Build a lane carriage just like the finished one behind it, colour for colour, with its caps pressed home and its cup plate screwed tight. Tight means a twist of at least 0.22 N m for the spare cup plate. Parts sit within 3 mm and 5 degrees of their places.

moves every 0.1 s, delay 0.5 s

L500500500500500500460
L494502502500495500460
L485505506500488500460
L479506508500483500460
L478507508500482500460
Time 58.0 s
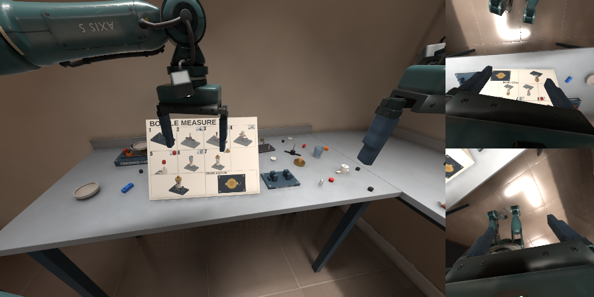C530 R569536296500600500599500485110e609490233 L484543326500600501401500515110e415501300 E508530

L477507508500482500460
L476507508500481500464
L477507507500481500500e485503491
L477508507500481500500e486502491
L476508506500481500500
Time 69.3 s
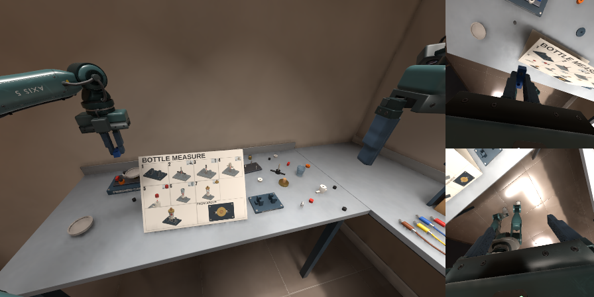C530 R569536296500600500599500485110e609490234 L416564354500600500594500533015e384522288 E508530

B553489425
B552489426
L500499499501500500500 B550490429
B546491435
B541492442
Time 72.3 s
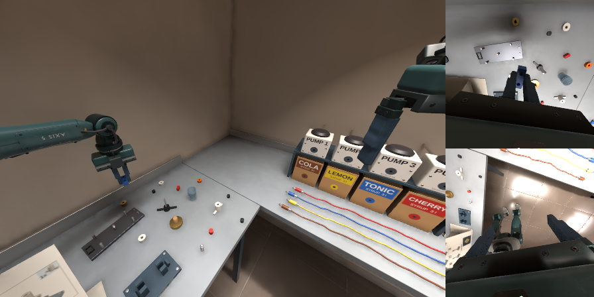C530 R569536296500600500599500485110e609490233 L408599357499600500577500564015e381533288 E508530

L496529501500492500500
L499519501501496500500
L500510500
L500505500
L500503500
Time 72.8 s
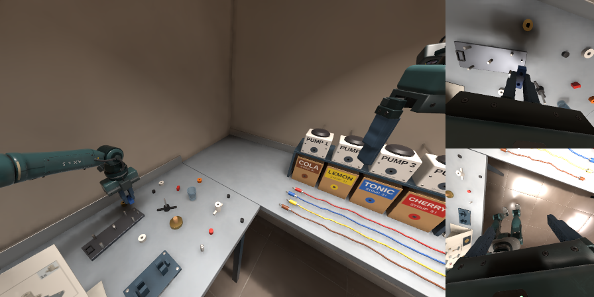C530 R569536296500600500599500485110e609490233 L403626359500600499557501582015e383542292 E508530

L500501500
hold
hold
hold
hold
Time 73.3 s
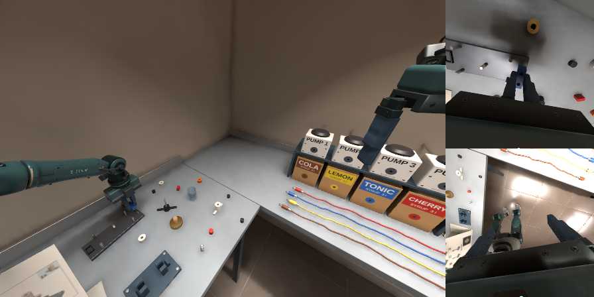C530 R569536296500600500599500485110e609490234 L403634359500600500552500585015e384546295 E508530

L502505500
L504510500500499500500
L504512501
L504510501
L503506500
L501504500
L500504500
L500505500
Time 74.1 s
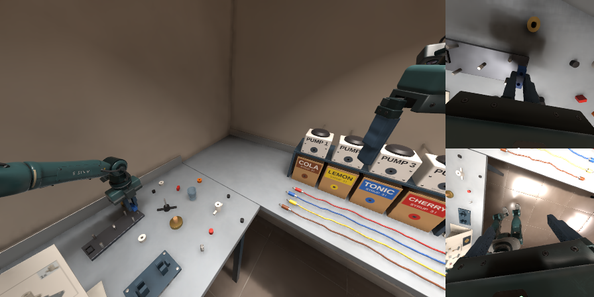C530 R569536296500600500599500485110e609490234 L404637359500600500552500586015e385547296 E508530

L500507500
L500509500
L500507500
hold
hold
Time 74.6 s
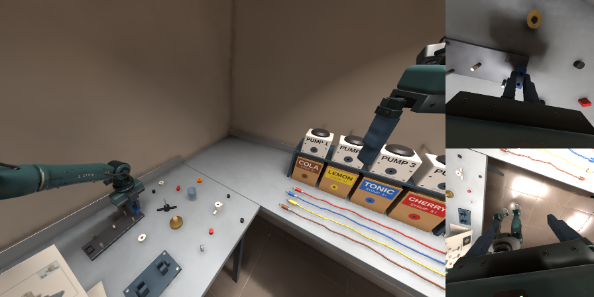C530 R569536296500600500599500485110e609490234 L405640359500600500552500586015e386548297 E508530

L500501500500500500510
L500501500500500500509
hold
hold
L500493500
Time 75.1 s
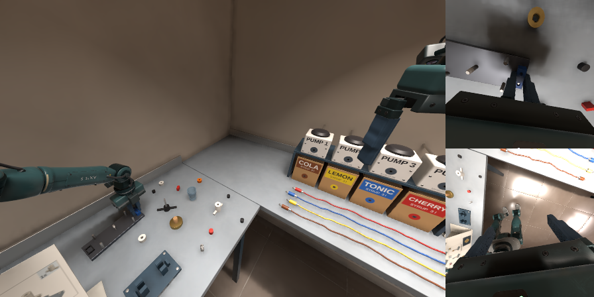C530 R569536296500600500599500485110e609490234 L405643359500600500552500586015e387550298 E508530

L500481500
L501468499
L503458496
L505452494
L507451493
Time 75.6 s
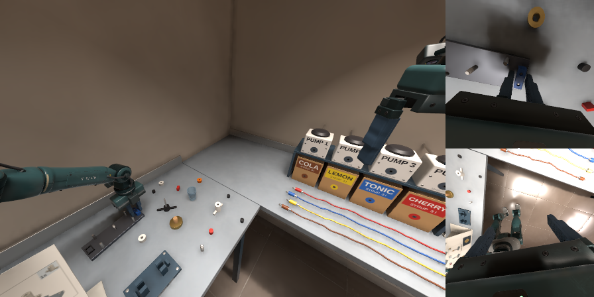C530 R569536296500600500599500485110e609490233 L405643359500600500552500586024e387550298 E508530

L507452492499500500500
L508452491
L509452491
L509452491
L509452490
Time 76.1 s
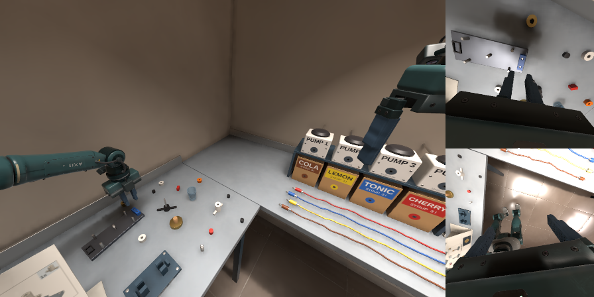C530 R569536296500600500599500485110e609490234 L406622357500600501552499586024e382543292 E508530

L509452490
L509452491
L508452491e502483497
L508458492e503483498
L506468494e503488500
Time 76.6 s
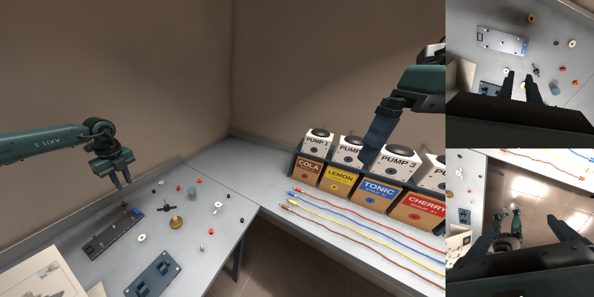C530 R569536296500600500599500485110e609490234 L411595352500600500552500586024e378536285 E508530

L503481496
L501492499
hold
hold
hold
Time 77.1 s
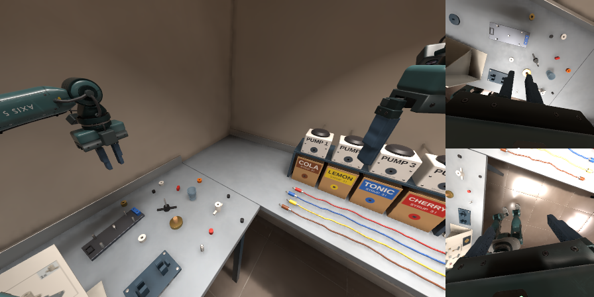C530 R569536296500600500599500485110e609490234 L415570347500600500552500586024e378529283 E508530

B500500501
B500500504
B500500509
B500499514
B500499519
B500499523
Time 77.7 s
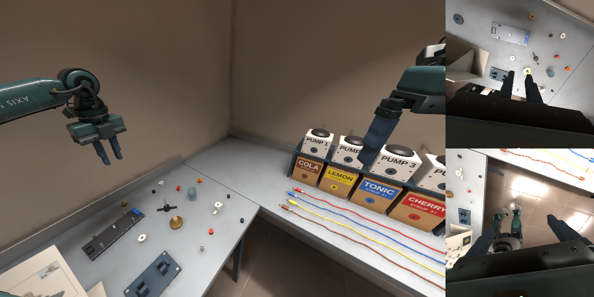C530 R569536296500600500599500485110e609490233 L416567346500600500552500586024e379527283 E508530

B500499528
B501499532
B501499536
B500498540
B500498545
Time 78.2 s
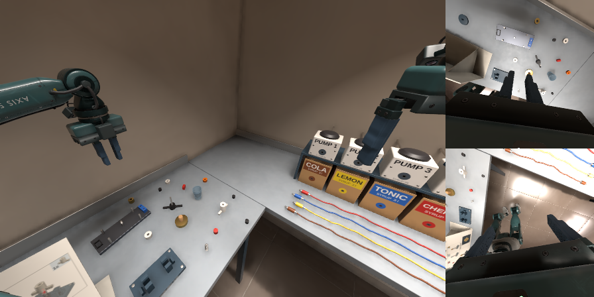C530 R569537296500600500599500485110e609490232 L416567346500600500552500586024e379527284 E508530

B501498549
L500500500 B501498552
B501498556
B501497559
B501497562
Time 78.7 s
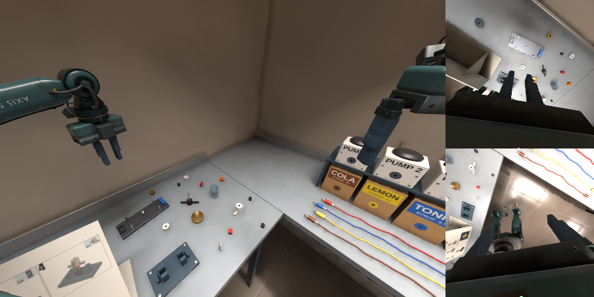C530 R569537296500600500599500485110e609490231 L416567346500600500552500586024e380527285 E508530

B501497566
B501498569
B501498571
B501497574
B501497576
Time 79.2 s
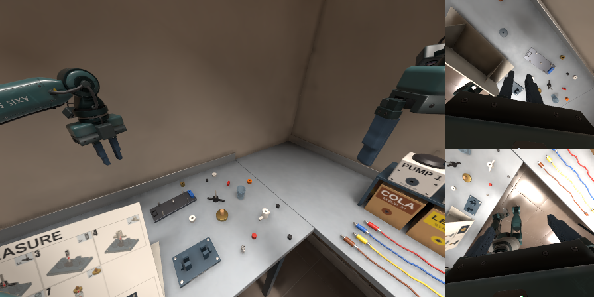C530 R569536296500600500599500485110e609490231 L416567346500600500552500586024e380527286 E508530

B501497578
B501497580
B501496581
B501496582
B501497583
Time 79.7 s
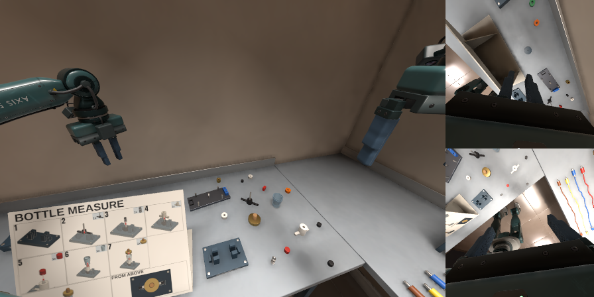C530 R569536296500600500599500485110e609490230 L416567346500600500552500586024e380527287 E508530

B501497584
B502497585
B502497585
B501496585
B501496584
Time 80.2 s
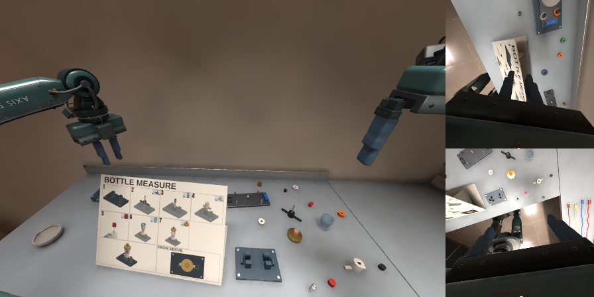C530 R569536296500600500599500485110e609490230 L416567346500600500552500586024e380527287 E508530

B501497583
B501497582
B501497582
B501497580
B501497578
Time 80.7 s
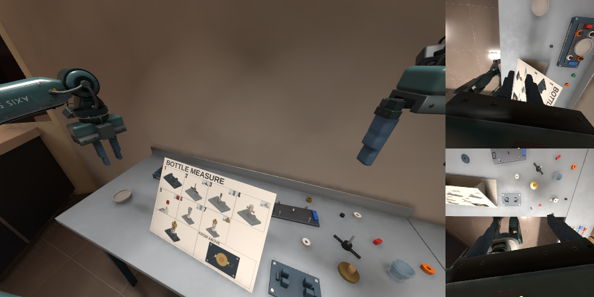C530 R569537296500600499599500485110e609490230 L416567346500600500552500586024e380527287 E508530

B501497576
B501497574
B501497572
B501497569
B501497566
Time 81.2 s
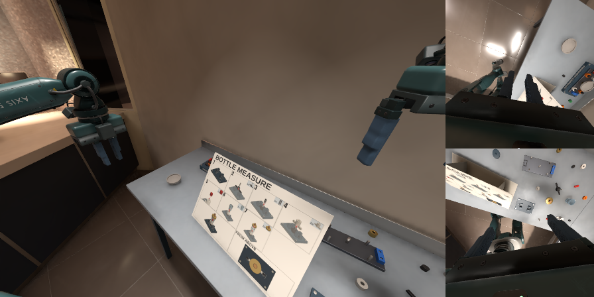C530 R569536296500600500599500485110e609490230 L416567346500600500552500586024e380527287 E508530

B501497564
B501497561
B501498557
B501498553
B501498550
